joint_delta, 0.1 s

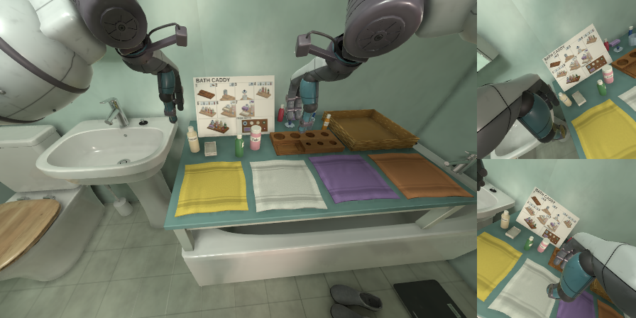R joints 2 128 41 128 82 -58 73, 639 -210 301, 0 0 -100, 100 -1 0, 50, tips 21 23 153, 30 93 155, 6 93 154. L joints 116 45 -61 117 62 -99 62, 715 128 308, 1 0 -100, -100 1 -1, 50, tips 22 -23 153, 30 -93 155, 6 -93 154. Torso joints 368. Base. Head -6 41. Camera 240 -8 526, 75 -7 -66, -10 -100 0

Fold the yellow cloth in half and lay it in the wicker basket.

R468538507495473520548501t500499500i500500500m500501500 L481517499517492512502501t500500500i500500499m500500500 B500500500
